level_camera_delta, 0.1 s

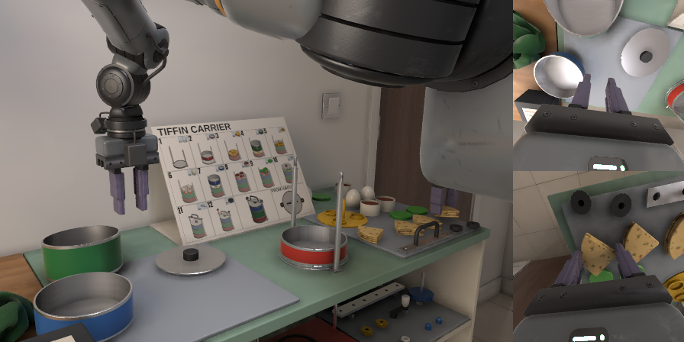R 509 367 1170, 0 100 0, -80 0 -61, 60. L -221 243 771, 0 100 1, 80 0 60, 30. Base. Camera 414, 0 23 97, 100 -1 0

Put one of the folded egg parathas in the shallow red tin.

R493476496500499500496 L500500500
